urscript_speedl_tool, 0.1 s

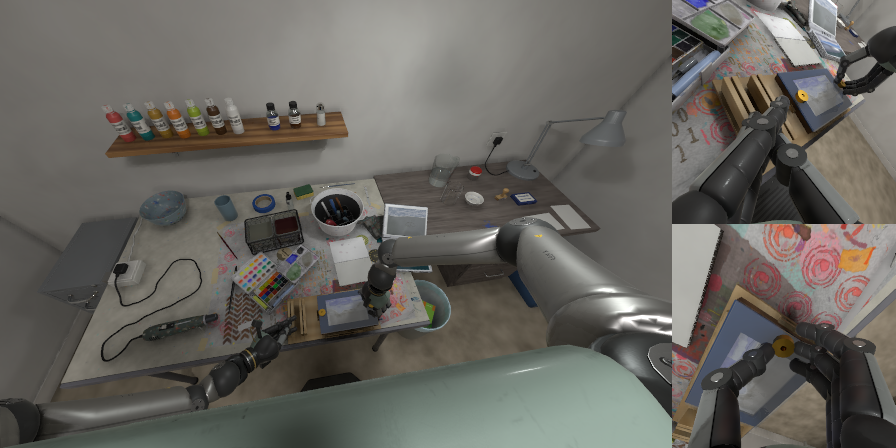R 128 840 296, -1 100 0, 75 1 -66, 19, tips 0 -19 144, 23 22 145, 0 17 146, -23 12 145. L -143 814 212, 60 46 65, 79 -43 -43, 0, tips 0 -22 142, 23 -3 154, 0 -34 158, -23 -9 155. Base. Head -9 52. Camera 887, 0 78 62, 100 0 0

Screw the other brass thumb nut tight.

speedl(in_tool([0.006, 0.001, -0.002, 0.01, 0.01, 1.94]), a=5) # right
rq_move(247) # right
set_thumb([0.000, 0.000, 0.000]) # right
set_index([0.000, 0.000, 0.000]) # right
set_middle([0.000, 0.000, 0.000]) # right
set_ring([0.000, 0.000, 0.000]) # right
speedl(in_tool([0.000, -0.004, -0.001, 0.00, 0.00, 0.00]), a=5) # left
rq_move(255) # left
set_thumb([0.000, 0.000, 0.000]) # left
set_index([0.000, 0.000, 0.000]) # left
set_middle([0.000, 0.000, 0.000]) # left
set_ring([0.000, 0.000, 0.000]) # left
set_base([0.000, 0.000, 0.00])
set_head([0.00, 0.00])
